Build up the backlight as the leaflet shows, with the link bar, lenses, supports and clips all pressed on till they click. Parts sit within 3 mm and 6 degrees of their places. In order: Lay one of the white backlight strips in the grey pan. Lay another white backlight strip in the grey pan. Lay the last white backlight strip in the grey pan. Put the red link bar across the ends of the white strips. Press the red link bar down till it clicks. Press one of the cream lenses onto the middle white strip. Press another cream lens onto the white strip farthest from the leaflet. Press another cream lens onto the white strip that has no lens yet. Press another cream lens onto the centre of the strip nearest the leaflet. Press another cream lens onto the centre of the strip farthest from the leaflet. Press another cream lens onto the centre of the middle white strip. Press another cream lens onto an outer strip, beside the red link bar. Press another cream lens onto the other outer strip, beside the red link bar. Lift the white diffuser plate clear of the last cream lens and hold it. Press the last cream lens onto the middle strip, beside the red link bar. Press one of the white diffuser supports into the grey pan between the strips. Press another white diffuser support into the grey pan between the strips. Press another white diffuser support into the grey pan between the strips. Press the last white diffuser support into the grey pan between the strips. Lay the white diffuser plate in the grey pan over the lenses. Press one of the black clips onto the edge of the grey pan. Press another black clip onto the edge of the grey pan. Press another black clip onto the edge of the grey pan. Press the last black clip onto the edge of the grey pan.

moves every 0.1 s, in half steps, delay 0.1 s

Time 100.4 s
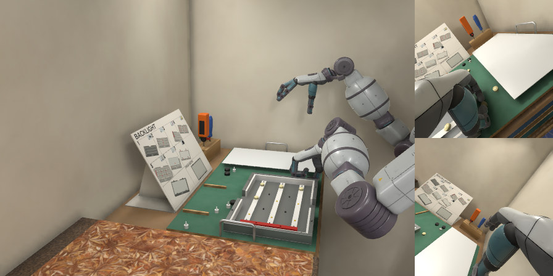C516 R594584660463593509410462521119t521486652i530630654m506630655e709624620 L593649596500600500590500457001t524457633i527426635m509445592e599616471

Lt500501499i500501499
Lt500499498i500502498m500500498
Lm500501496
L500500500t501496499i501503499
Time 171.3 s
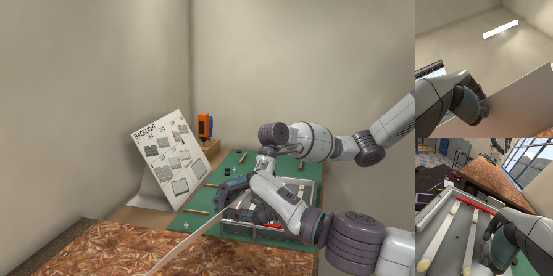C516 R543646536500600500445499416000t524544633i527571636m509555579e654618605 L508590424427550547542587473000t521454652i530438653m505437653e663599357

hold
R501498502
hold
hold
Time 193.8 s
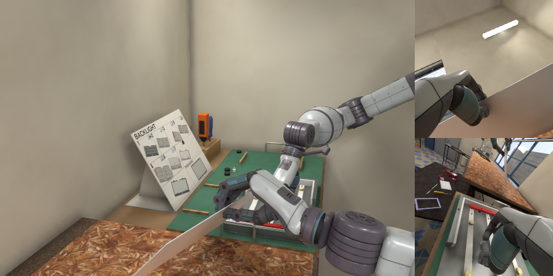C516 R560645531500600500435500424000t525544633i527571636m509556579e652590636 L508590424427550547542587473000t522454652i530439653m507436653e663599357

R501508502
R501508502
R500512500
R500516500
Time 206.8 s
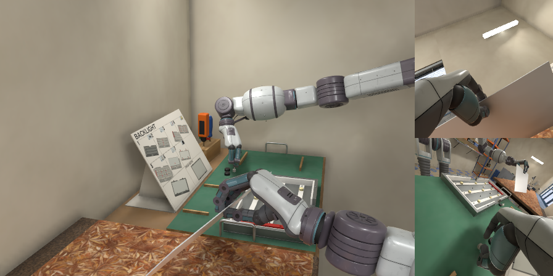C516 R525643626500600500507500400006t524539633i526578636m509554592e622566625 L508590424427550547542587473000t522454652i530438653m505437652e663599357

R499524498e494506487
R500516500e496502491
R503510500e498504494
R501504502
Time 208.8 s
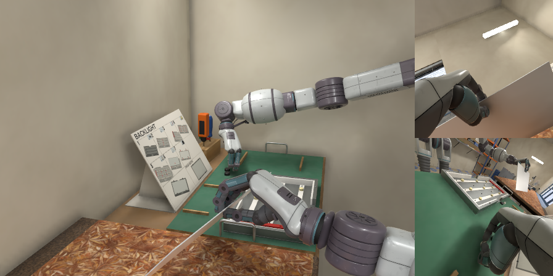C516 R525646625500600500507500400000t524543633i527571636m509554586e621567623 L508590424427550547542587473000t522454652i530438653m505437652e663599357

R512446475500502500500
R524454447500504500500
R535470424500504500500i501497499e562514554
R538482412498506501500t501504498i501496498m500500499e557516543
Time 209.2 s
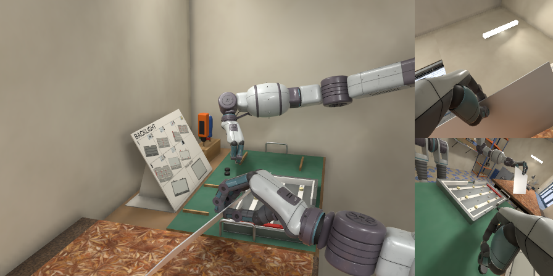C516 R528636618500600501506501400000t524543633i527571636m509555584e629566632 L508590424427550547542587473000t522454652i530438653m505437652e663599357

R542494404497506500500m500500497e552520532
R542500404497506500500t501505498i501495498e544522525
R545504404497506500500m500501497e539522521
R545502407496506501500t501506497i501494497m500501498e536520516
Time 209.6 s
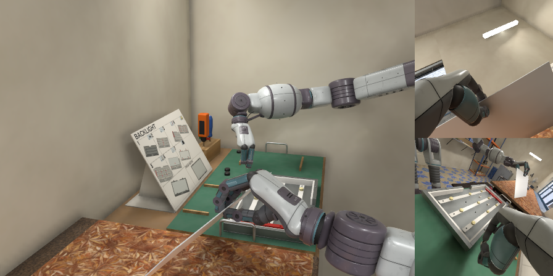C516 R537634598500600502501502400000t524543633i528571636m509555581e640570640 L508590424427550547542587473000t522454652i530438653m505437652e664599357

R545500404496506501500e530518511
R545504404497506500500m500500499e522518507
R544510403497506500500
R539516409497506500500
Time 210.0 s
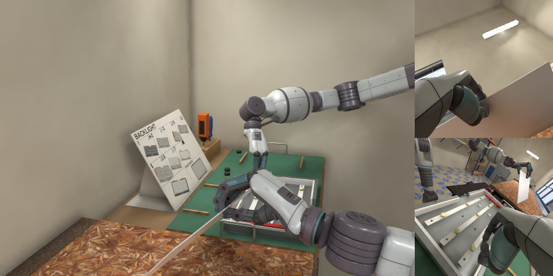C516 R547635578500600501497501400000t524543633i527571636m509556579e646573643 L508590424427550547542587473000t522454652i530438653m505437652e663599357

R529526433
R518534460497502500500t501505498i501495498
R507524483t501506497
Rt500504498i500497498
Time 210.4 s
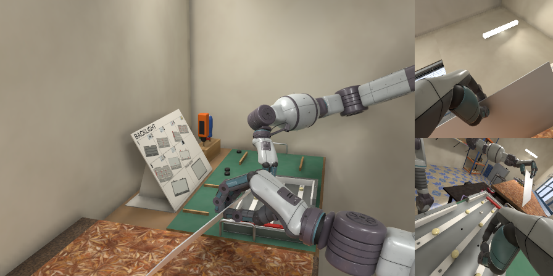C516 R552640565500600500494500400000t524543633i528571636m509556579e648578642 L508590424427550547542587473000t522454652i530438653m505437652e663599357

R500500500t500503499m500500501
Rm500499503
R502502499m500499504
R502512499
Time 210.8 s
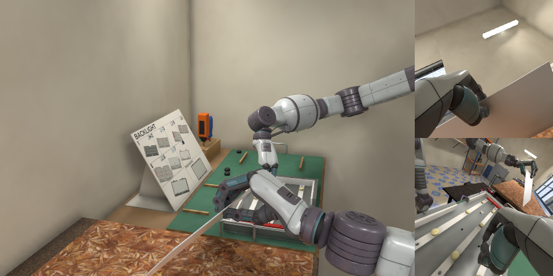C516 R552641565500600500494500400000t524543634i527571635m509555581e649579641 L508590424427550547542587473000t522454652i530438653m505437652e663599357

R502520496
R502522496
R500516500
R500510500
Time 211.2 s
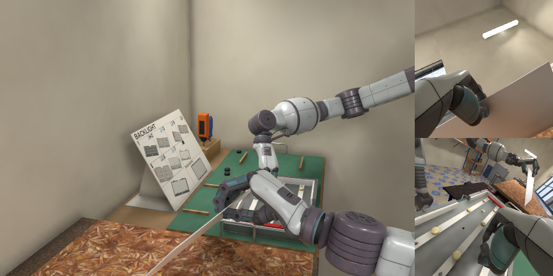C516 R552644564500600500494500400000t524543634i527571635m509555583e649580640 L508590424427550547542587473000t522454652i530438653m505437652e664599357

R500508500
R500508500t501503498i500498499m500500501
R500510500
R500512500
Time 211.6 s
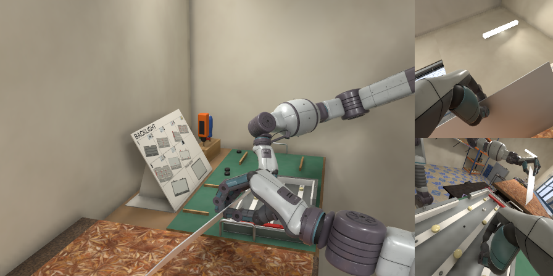C516 R552646565500600500494500400000t524543633i527571635m509555583e649581640 L508590424427550547542587473000t522454652i530438653m505437652e663599357

R500512500
R501512502
R501510502t500504499i500497500m500500499
R501504502t500505499m500500498e499494506
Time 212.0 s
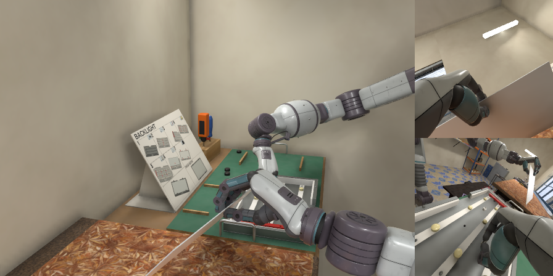C516 R552647564500600500494500400000t525543632i527571635m509555584e649582639 L508590424427550547542587473000t522454652i530438653m505437652e664599357

R501498502i501496499m500501497
R501498502t501506498m500501497
Rt501506497i501495498m500501497
hold
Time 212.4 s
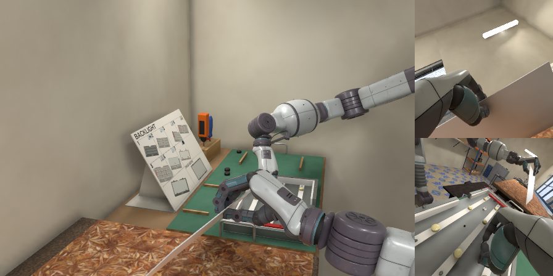C516 R552647564500600500494500400000t524543633i527571636m509556580e649581640 L508590424427550547542587473000t522454652i530438653m505437652e663599357

Rt501504498i500496499
R500498500t501503498i500497499m500499501
R500494500i500498499m500499503
R500488500
R500484500m500500503
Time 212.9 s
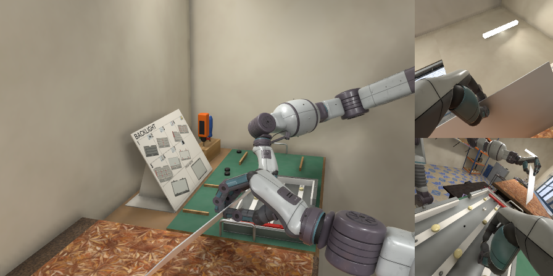C516 R552647564500600500494500400000t524543633i527571636m509555580e649581640 L508590424427550547542587473000t522454652i530438653m505437652e663599357

R503484500t500502499i501496498m500500501 Lt502475490i499522488m502509495
Rt500502500i501497499m500500499
R500498500t499499502i500500501m499499510
Rt499502502i500498501 Lm501508496
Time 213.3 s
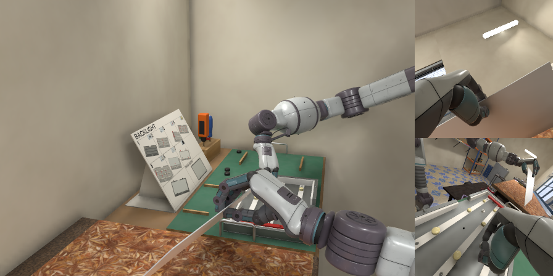C516 R553644565500600500494500400000t525546632i528567634m509555582e649580641 L508589424427550547542587473000t521454652i529438653m506437653e663599357

Rt499503501i500498501
R500498500t500499500i499504500
R496482498t500494500i499509500
R487466492503502500500t500492500i498510500
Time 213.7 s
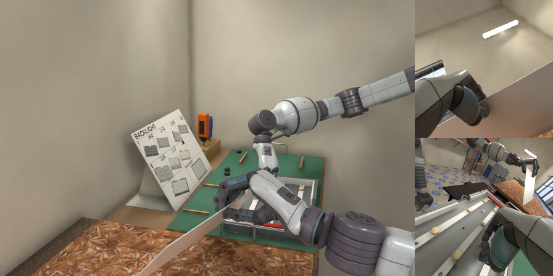C516 R552644564500600500494500400000t524548633i528567636m508554592e649580641 L508590424427550547542587473000t521454652i529438653m507436653e663599357

R462460478504504499500t500494500i499506500
R439468462506506498500
R423478454506508498500i500501500
R418488450507508500500e424484441
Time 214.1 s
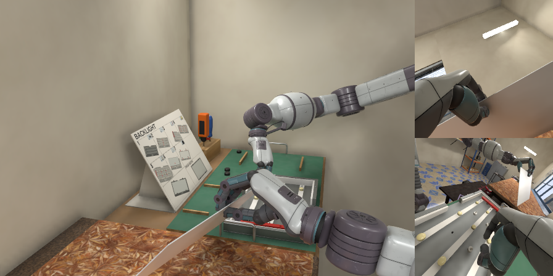C516 R545636560500600502492502400005t524540633i526576635m508554593e641577637 L508589425427550547542587473000t521454652i529438653m507436653e663599357

R415498449508508501500e422482435
R417502448508508501500
R420510449507508500500
R422514452507506500500
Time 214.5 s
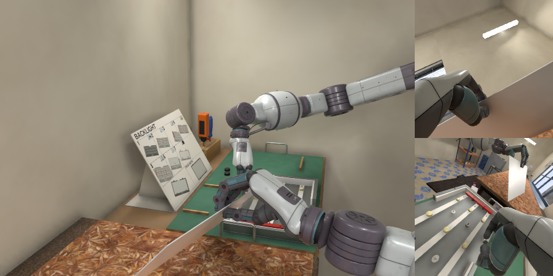C516 R527635550502600508486508401006t524539633i526577635m508554593e625574623 L508590424427550547542587473000t521454652i529438653m507436653e663599357

R441522465507506503500
R465530478
R484520492502502503500
Lt503474490i499521489m500508496
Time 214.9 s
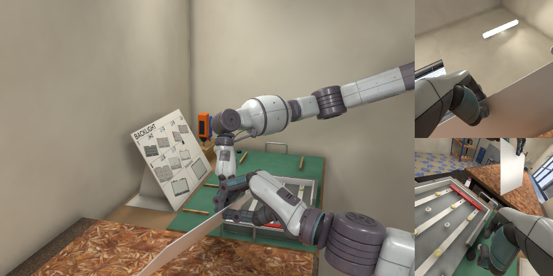C516 R515640542503599511482512402006t524539633i526577635m508554593e615574609 L507590424427550547542586473000t521454652i529438653m507436653e663599357

R501500502501500502500
hold
R500502500
hold
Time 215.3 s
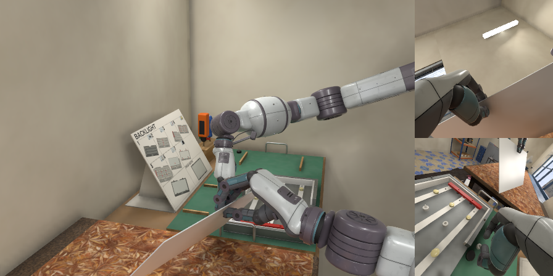C516 R514641542502599512482512402006t524539633i526577635m508554593e614574608 L508589424427550547542587473000t521454652i530439653m507436654e663599357

R501508502
R503524500
R503534500
R501530502
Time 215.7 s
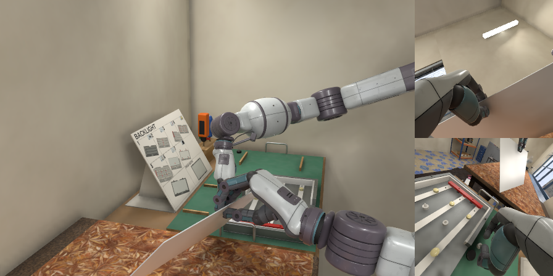C516 R514643542502599512482512402006t524539633i526577635m508554593e614575608 L508590424427550547542587473000t521454652i530439653m507436654e663599357

R500520500 Lt504474490m500509495
R500512500
R500506500
hold
